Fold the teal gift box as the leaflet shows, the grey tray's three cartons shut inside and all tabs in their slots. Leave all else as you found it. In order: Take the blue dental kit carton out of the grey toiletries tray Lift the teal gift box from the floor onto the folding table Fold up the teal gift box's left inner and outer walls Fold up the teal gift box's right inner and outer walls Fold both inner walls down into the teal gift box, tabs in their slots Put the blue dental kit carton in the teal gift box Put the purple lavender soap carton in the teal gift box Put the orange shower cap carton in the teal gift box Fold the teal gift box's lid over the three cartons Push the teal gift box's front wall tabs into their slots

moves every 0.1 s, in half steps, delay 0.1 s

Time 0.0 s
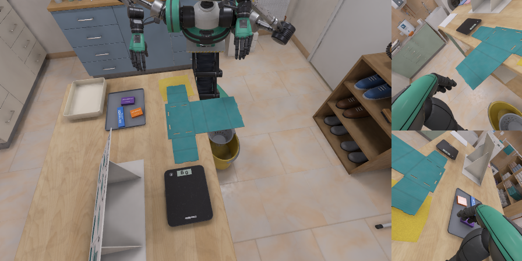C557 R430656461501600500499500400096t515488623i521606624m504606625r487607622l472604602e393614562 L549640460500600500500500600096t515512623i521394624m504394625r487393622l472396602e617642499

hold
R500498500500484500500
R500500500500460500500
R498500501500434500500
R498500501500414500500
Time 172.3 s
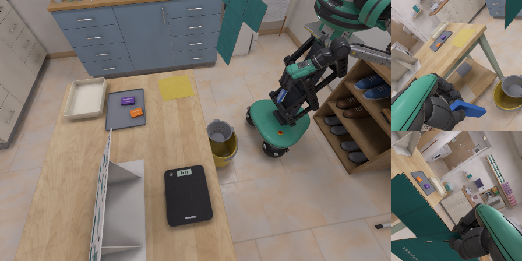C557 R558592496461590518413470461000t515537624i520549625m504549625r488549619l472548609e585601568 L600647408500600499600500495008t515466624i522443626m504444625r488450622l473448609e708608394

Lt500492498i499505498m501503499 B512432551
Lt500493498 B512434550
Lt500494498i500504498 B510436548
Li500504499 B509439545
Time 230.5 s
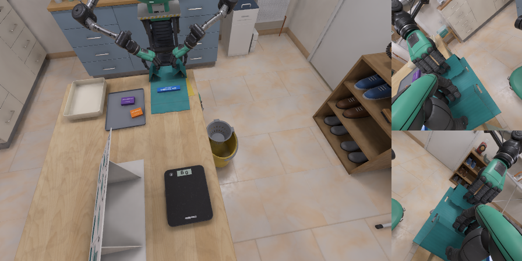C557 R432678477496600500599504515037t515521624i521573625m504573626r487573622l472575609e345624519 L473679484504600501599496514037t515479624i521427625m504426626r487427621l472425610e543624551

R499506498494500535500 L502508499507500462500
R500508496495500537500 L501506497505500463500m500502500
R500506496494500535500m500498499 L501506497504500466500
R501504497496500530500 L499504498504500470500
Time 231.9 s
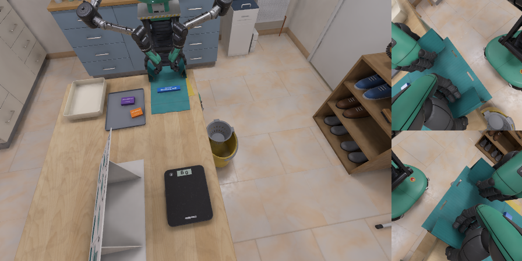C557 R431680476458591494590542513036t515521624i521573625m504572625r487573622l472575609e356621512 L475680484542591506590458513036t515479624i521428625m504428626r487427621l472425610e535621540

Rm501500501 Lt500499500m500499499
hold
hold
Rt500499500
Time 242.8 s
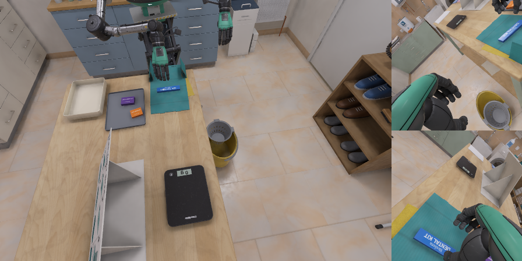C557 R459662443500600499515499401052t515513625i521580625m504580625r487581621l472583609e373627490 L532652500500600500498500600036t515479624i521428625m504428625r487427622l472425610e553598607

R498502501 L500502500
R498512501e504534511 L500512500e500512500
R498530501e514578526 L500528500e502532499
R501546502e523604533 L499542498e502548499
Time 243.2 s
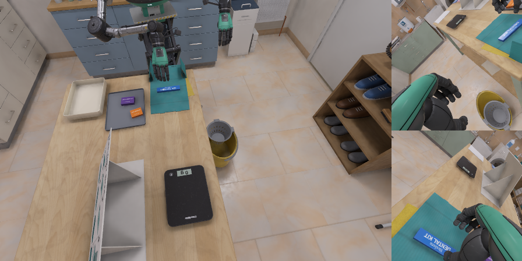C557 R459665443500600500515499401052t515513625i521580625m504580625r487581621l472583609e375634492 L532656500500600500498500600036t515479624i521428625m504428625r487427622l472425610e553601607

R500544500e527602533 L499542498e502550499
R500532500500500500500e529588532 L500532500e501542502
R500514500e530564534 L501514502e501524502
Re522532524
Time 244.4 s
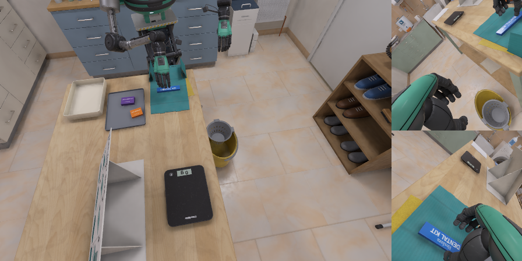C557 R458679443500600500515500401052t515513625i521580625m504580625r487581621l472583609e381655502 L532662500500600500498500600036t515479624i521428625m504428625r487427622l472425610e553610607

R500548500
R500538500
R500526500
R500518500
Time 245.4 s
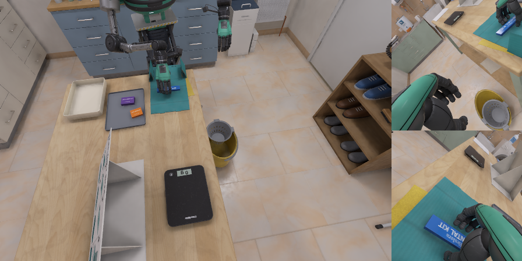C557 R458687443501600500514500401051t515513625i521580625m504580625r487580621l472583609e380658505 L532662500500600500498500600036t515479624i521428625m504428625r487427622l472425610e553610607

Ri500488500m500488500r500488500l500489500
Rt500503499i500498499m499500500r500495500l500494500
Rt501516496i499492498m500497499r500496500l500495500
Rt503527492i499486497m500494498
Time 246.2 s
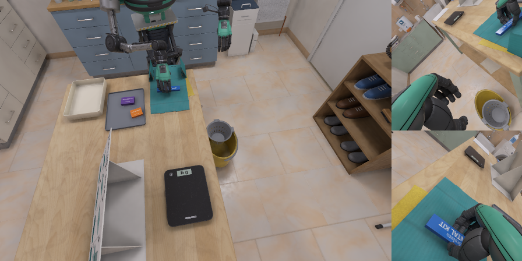C557 R459687443501600499514499401024t516529623i520568625m504568625r487567621l472567609e380658505 L532662500500600500498500600036t515479624i521428625m504428625r487427622l472425610e553610607

R498476501t501524492i500483495m500493498r500496499
R498460501t500521493i499487496m500495498r500497499
R498444508t500517495i499489497m500496499r500498500
R497430515t499514496i500491497m500497499
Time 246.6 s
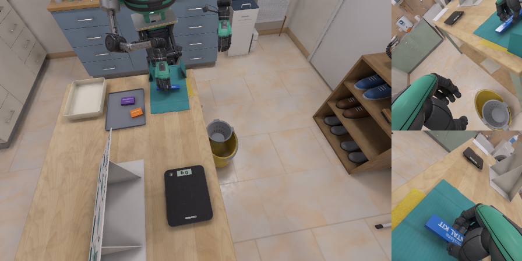C557 R458681443501600499514499401024t516528624i521568625m504567625r487566621l472564609e380657503 L532662500500600500498500600036t515479624i521428625m504428625r487427622l472425610e553610607

R495424528t499512497i500492498m501498499r500499500
R492426543t499511497r500498500
R489442563t500512497e496498497
R488460582t500515496i500490498m500497499r500497499e492506507
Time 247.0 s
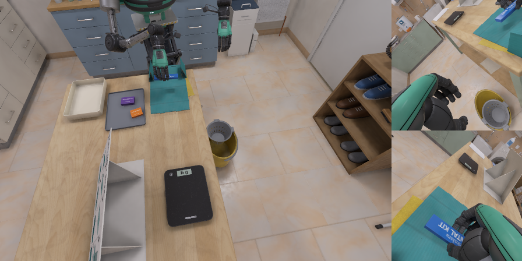C557 R457665451501600499514499401025t515527624i521568625m504568625r487567622l472564609e381655502 L532662500500600500498500600036t515479624i521428625m504428625r487427622l472425610e553610607

R487480596t500517495i500489497m500496499r501496499e490516519
R486494603e491522525
R487512601t500518495i500488497m500495499l500499500e487526530
R489524595t500517495i500489497r500497499e476514515
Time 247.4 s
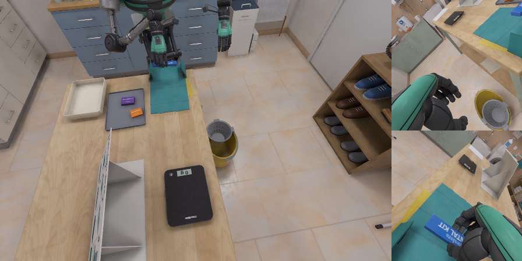C557 R454662471501600499514499401025t515527624i521567625m504567625r488566622l472564609e378660507 L532662500500600500498500600036t515479624i521428625m504428625r487427622l472425610e553610607

R491528583e463482482
R490530565e463464461
R492522539t500516496i499490498m500497499e474470469
Rt500515496e491488487
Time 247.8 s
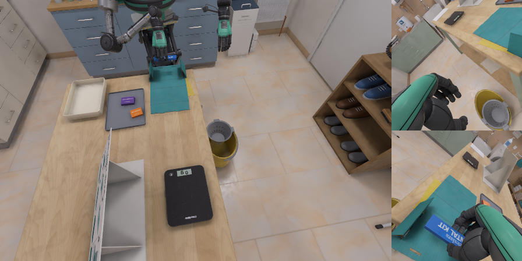C557 R452668487501600499514498401025t515527624i521567625m504567625r487566622l472563609e371655502 L532662500500600500498500600036t515479624i521428625m504428625r487427622l472425610e553610607

Rr500498499
Rt500513496i500491497
R500502500t500512497i500492497
R498518501i500493498m500498499r500499500
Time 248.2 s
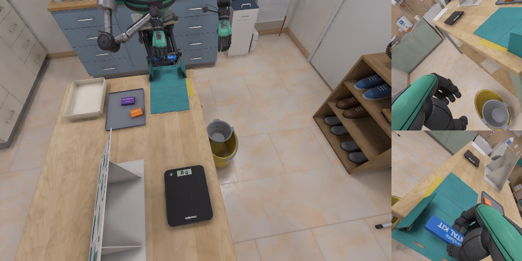C557 R452668488501600499514499401025t515527624i521567625m504567625r487566621l472563609e371655502 L532662500500600500498500600036t515479624i521428625m504428625r487427622l472425610e553610607

R498540501t500514496i500492498
R498558501502498499500t500517495i500490497m500497499
R499564498t501518495m500496499r500497499
R499558498500498500500t501518495i499489497
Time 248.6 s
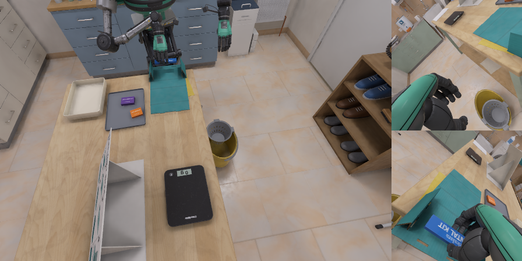C557 R452677488501600500515500401025t515527624i521567625m504567625r487567622l472563609e367657505 L532662500500600500498500600036t515479624i521428625m504428625r487427622l472425610e553610607

R502544499t501519495
R500530500e490500503
R500520500t501518495
R500510500
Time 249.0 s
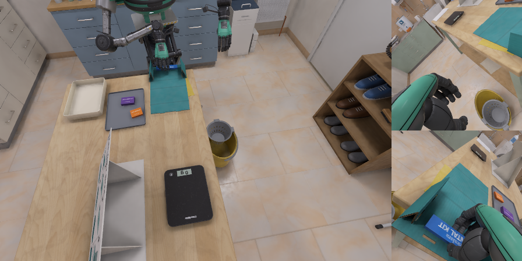C557 R452686487501600500516500401024t515527624i521567625m504567625r487567622l472563609e365658507 L532662500500600500498500600036t515479624i521428625m504428625r487427622l472425610e553610607

Rt501516495i500490497r501498500
Rt501515496
Rt500514496i500490498
Rt500513497i500491498m500497499
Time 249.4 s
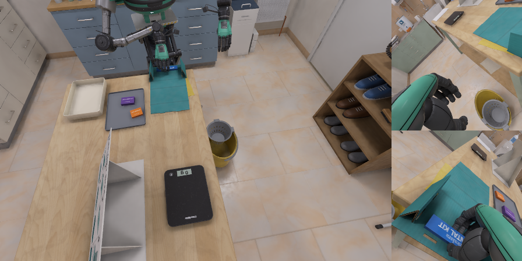C557 R452687487501600500516500401025t515527624i521567625m504567625r488567622l472563609e365658507 L532662500500600500498500600036t515479624i521428625m504428625r487427622l472425610e553610607

Rt500506499i500496499m500499500r500499500
Rt500500499i500500499m500501500r500501500
Rt500499500i500501500l500501500
Rt500499500i500502500m500502500r500502500l500502500
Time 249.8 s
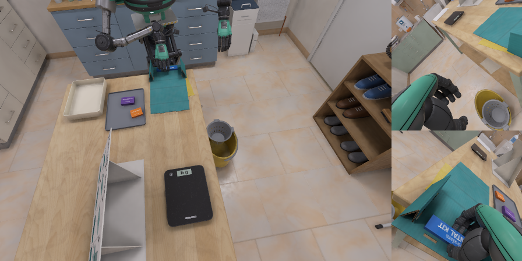C557 R452687487501600500516500401028t515525624i521568625m504568625r488568622l472563609e365658507 L532662500500600500498500600036t515479624i521428625m504428625r487427622l472425610e553610607

Rt500499500i500503500m500503500r500503500l500503500
Rt500497500i500505500m500504500r500504500l500505500
Rt500495500i500506500m500504500r500506500l500510500
Rl500510500
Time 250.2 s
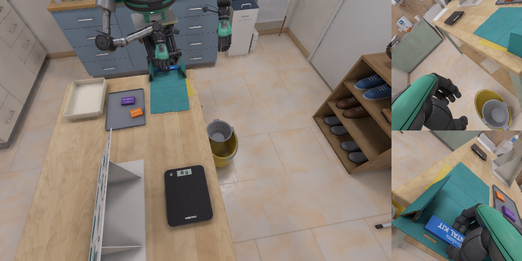C557 R452687487501600500516500401035t515522624i521573625m504572625r488572622l472570610e365658507 L532662500500600500498500600036t515479624i521428625m504428625r487427622l472425610e553610607

Rr500502499
hold
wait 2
R499494498
R499484498
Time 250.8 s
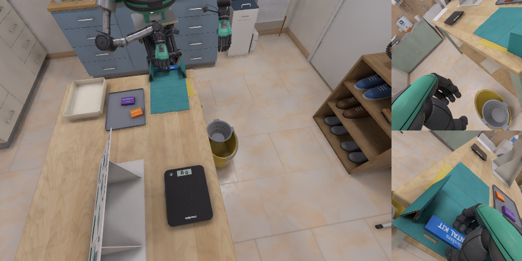C557 R452687487501600500516500401039t514520624i521575625m504573625r488574621l472576609e365658507 L532662500500600500498500600036t515479624i521428625m504428625r487427622l472425610e553610607

R498468501i500499500
R498450501
R497434495
R492424486
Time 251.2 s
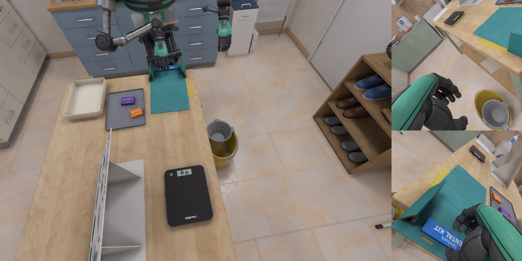C557 R452679487501600500516500401039t515519624i521574625m504574625r488574621l472576609e367656504 L532662500500600500498500600036t515479624i521428625m504428625r487427622l472425610e553610607

R482426467e501474472
R470438446
R459456426
R451474415
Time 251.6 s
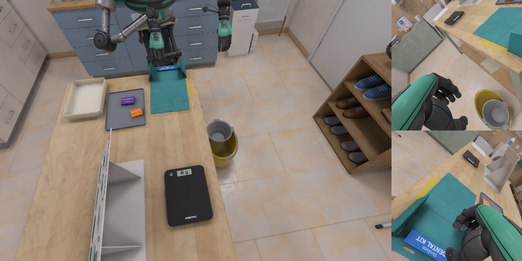C557 R446664476501600500516500401039t515519624i521574625m504574625r488574621l472576609e364651500 L532662500500600500498500600036t515479624i521428625m504428625r487427622l472425610e553610607

R443486408
R436492409
R431496412
R428498414e435468506
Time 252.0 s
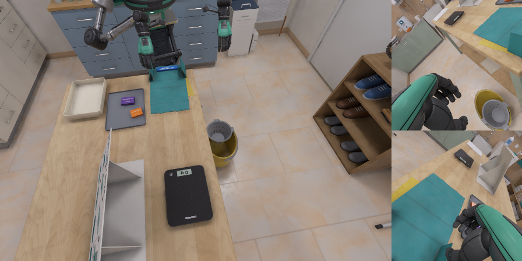C557 R435662460501600500516500401039t515519624i521574625m504574625r488574621l472576609e351645500 L532662500500600500498500600036t515479624i521428625m504428625r487427622l472425610e553610607

R428502414
R429506413
R433508411
R436508409
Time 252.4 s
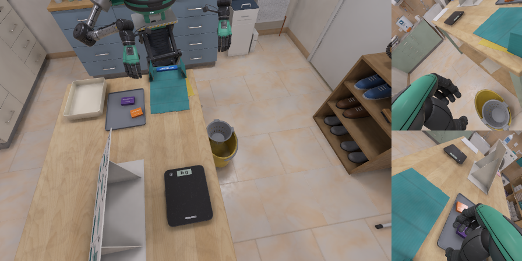C557 R419663441501600501516500401039t515519624i521574625m504574625r488574621l472576609e341640501 L532662500500600500498500600036t515479624i521428625m504428625r487427622l472425610e553610607

R442516416498498501500
R450528430
R461540446
R472542461
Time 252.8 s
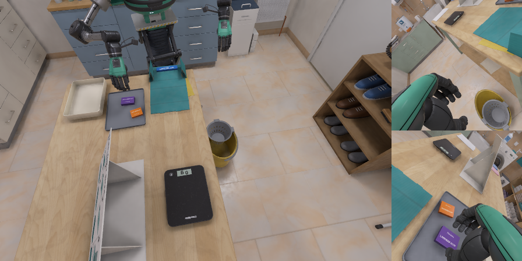C557 R407667424500600501517501401039t515519624i521574625m504574625r488574621l472577609e339638502 L532662500500600500498500600036t515479624i521428625m504428625r487427622l472425610e553610607

R484530479
R494514494
hold
hold
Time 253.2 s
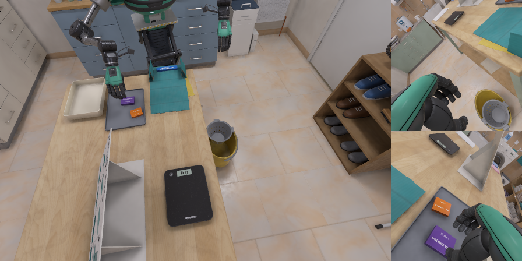C557 R404672420500600500517500401039t515519624i521574625m504574625r488574621l472577609e339639502 L532662500500600500498500600036t515479624i521428625m504428625r487427622l472425610e553610607

hold
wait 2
R502498499
hold
hold
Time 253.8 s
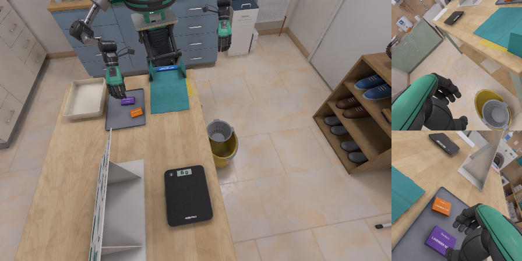C557 R405672420500600500517500401039t515519624i521574625m504574625r488574621l472577609e339639502 L532662500500600500498500600036t515479624i521428625m504428625r487427622l472425610e553610607

hold
R500518500500502500500t500496500i500504500m500505500r500504500l501504500
R501538497500504500500t500490500i500510500m500510500r500510500l501510500
R502550499t501486500i500515500m500515500r500515500l500514499
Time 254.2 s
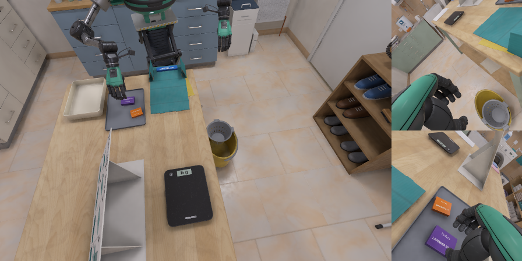C557 R405676420500600500515500401048t514516624i521578625m504579625r488579621l473582610e340640503 L532662500500600500498500600036t515479624i521428625m504428625r487427622l472425610e553610607

R502550499499502498500m500511500
R500544500
R500532500i500501500
R501522502t500499500
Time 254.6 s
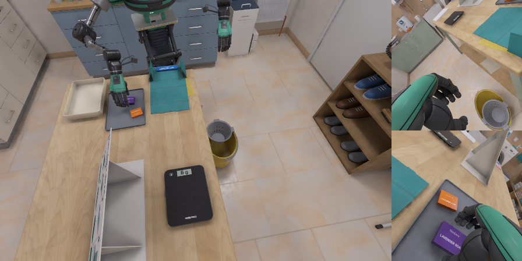C557 R405685420501600500515500401069t515505624i521589625m504589625r488590621l472592608e341643504 L532662500500600500498500600036t515479624i521428625m504428625r487427622l472425610e553610607

R501516502
hold
hold
hold
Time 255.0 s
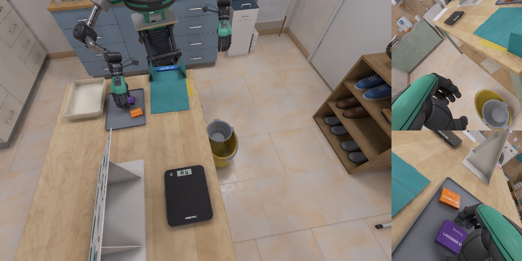C557 R405687420501600499514499401069t515505624i521589625m504589625r488590621l472591608e341643505 L532662500500600500498500600036t515479624i521428625m504428625r487427622l472425610e553610607

Rt500503500i500496500m500497500r500497500l500497501
Rt500509500i500490500m500492500r500491500l500492501
Rt500513500i500487500m500488500r500487500l500488500
Rt500513500i500495500m500488500r500489500l500490500
Rt500505500i500495500m500495500r500495500l500497500
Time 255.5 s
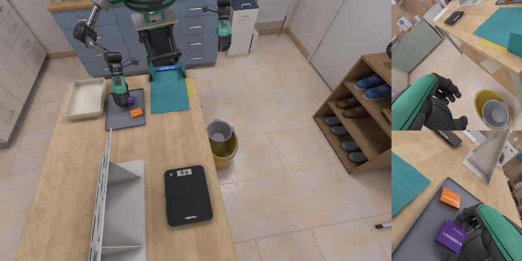C557 R405687420501600500514499401050t515513624i521578625m504578625r488578621l472579609e341643505 L532662500500600500498500600036t515479624i521428625m504428625r487427622l472425610e553610607

Rt500504500m500496500r500497500l500498500
Rt500504500
hold
R500504500t500505500
R500496500t501512498i500495499m500497499r500495500l500495500
R500488500t502524495i499489498m500494498
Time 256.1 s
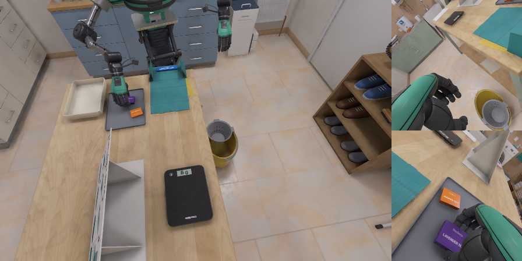C557 R405687420501600500514500401045t515515624i521575625m504575625r488574621l472576609e341643505 L532662500500600500498500600036t515479624i521428625m504428625r487427622l472425610e553610607

R501470502t502529493i499485497m500492498r500496499
R503452505t500520496i500489498m500494499r500497499e494482489
R509430509t499515497i500490498m501495499e497476486
R516418516t499514498i500491499r500498500
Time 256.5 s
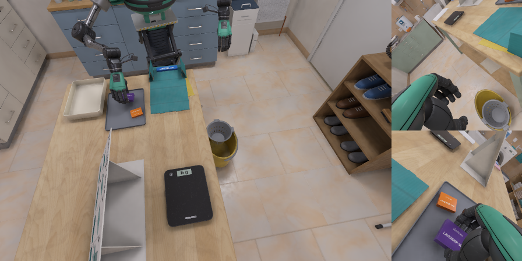C557 R406677421501600500514499401043t516517624i521575625m504574625r487574621l472572609e340640503 L532662500500600500498500600036t515479624i521428625m504428625r487427622l472425610e553610607

R527420528t499513498i500492499m500496499
R539436542t499512498i500493499
R557456558t499511498i500494499m500497499
R568472570
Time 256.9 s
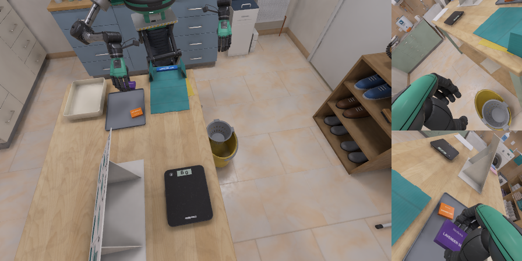C557 R414663430501600499514499401043t515516624i521575625m504574625r487574622l472572609e342639500 L532662500500600500498500600036t515479624i521428625m504428625r487427622l472425610e553609607

R574484576t499511499
R576490579
R577496581
R575500582e553520489
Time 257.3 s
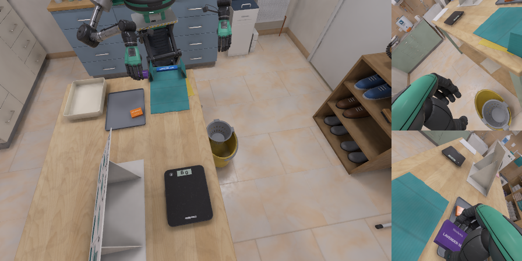C557 R430661446501600499514499401044t515516624i521574625m504574625r487574622l472572609e351644498 L532662500500600500498500600036t515479624i521428625m504428625r487427622l472425610e553610607

R575506582e558520489
R576510579e565522494
R574516576503500501500e568522499
R568520570
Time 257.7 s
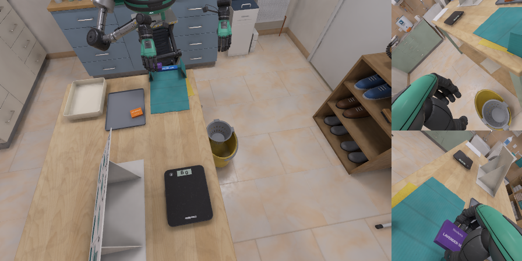C557 R446663463501600500514500401044t515516624i521574625m504574625r487574622l472572609e364648497 L532662500500600500498500600036t515479624i521428625m504428625r487427622l472425610e553610607

R552524558
R537524541
R519516522
R507506508
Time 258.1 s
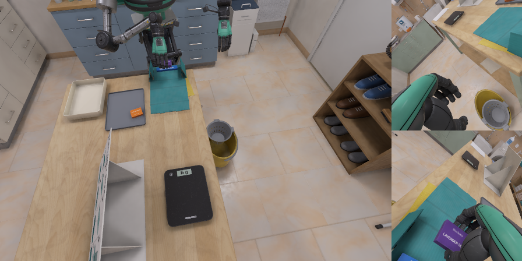C557 R455668472501600500514500401044t515516624i521574625m504574625r487574622l472572609e372652499 L532662500500600500498500600036t515479624i521428625m504428625r487427622l472425610e553610607

hold
hold
R499524498
R498548496500498500500
R495564496500496500500
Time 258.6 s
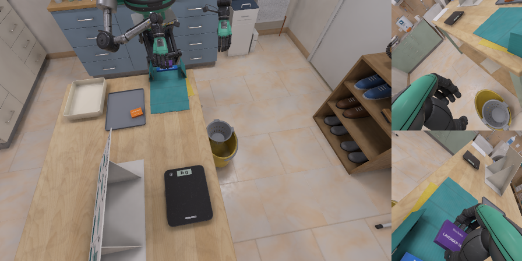C557 R455672472501600500514500401044t515516624i521574625m504574625r487574622l472572609e371653500 L532662500500600500498500600036t515479624i521428625m504428625r487427622l472425610e553610607

R495566496
R495556496499498498500e478506510
R497540499
R499524498
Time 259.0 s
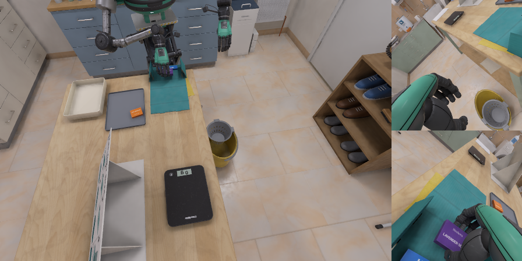C557 R454684471501600500517500401044t515516624i521574625m504574625r487574622l472572609e366655503 L532662500500600500498500600036t515479624i521428625m504428625r487427622l472425610e553610607

R499516498
R498508501
hold
hold
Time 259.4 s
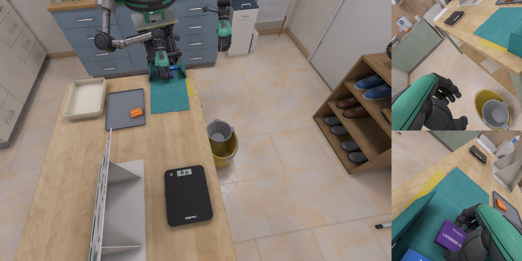C557 R454687471501600500516499401044t515516624i521574625m504574625r487574622l472572609e366655503 L532662500500600500498500600036t515479624i521428625m504428625r487427622l472425610e553610607

hold
Rt500506499i500497500m500499500r500499500
Rt500501500i500500501m500500501r500500501
Rt500499500i500501500m500501500r500501500l500501500
Rt500498500i500502500m500502500r500502500l500502500
Rt500498500i500502500m500503500r500503499l500503500
Rt500497500i500503500m500504500r500503500l500504500
R500502500t500496500i500507500m500508501r500508500l501508500
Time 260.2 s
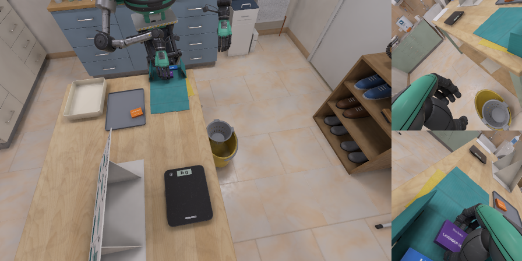C557 R454687471501600500516499401048t515513624i521576625m504576624r487576622l472575609e366655503 L532662500500600500498500600036t515479624i521428625m504428625r487427622l472425610e553610607

Rt500498500i500508500m500509501l500510500
Ri500508500m500508501
Ri500507500m500507501
hold
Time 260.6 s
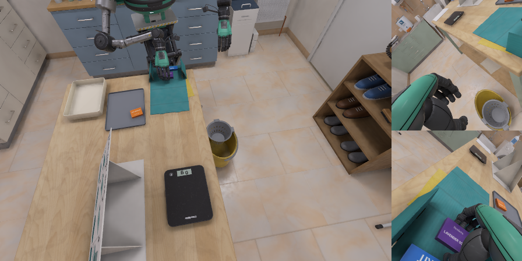C557 R454687471501600500516499401057t515510624i521583625m504583625r487584622l472585609e366655503 L532662500500600500498500600036t515479624i521428625m504428625r487427622l472425610e553610607

hold
R499498498
R500490500i500501500m500503501
R500476500i500499500m500501501
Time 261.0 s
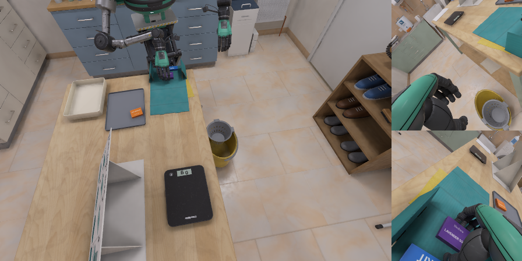C557 R454686471501600500516500401061t515510624i521587625m504586625r487584622l472585609e366655503 L532662500500600500498500600036t515479624i521428625m504428625r487427622l472425610e553610607

R503460501i500497500m500497500
R499442498i500497500m500496500
R495426491500498500500
R486424475i500499500
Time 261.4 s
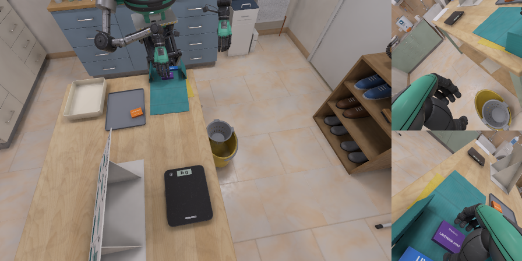C557 R454677471502600500517500401058t515510624i521584625m504584626r487584622l472585609e368653500 L532662500500600500498500600036t515479624i521428625m504428625r487427622l472425610e553610607

R477430453501496502500i500499500
R467448432501494502500
R458468416500492500500e463466482
R455482406499490498500e458468486
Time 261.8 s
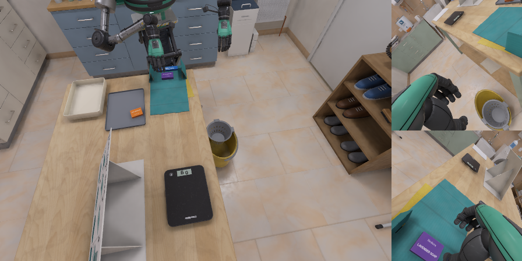C557 R447663457501600500521500402058t515510624i521583625m504583626r487584622l472585609e364646496 L532662500500600500498500600036t515479624i521428625m504428625r487427622l472425610e553610607

R455488402499490498500e462472489
R454492400498492501500
R454496400498492501500
R454498400499490498500
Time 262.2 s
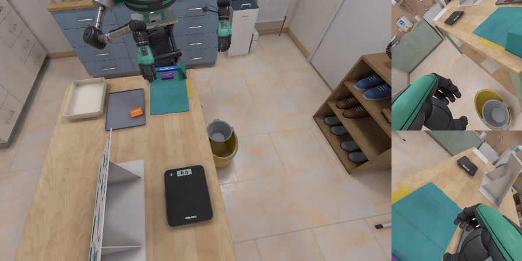C557 R438662436500600500528500404058t515510624i521583625m504583626r487584622l472585609e358641494 L532662500500600500498500600036t515479624i521428625m504428625r487427622l472425610e553610607

R452502401499490498500
R451506403499490498500
R452508408497490499500
R454518413498492501500
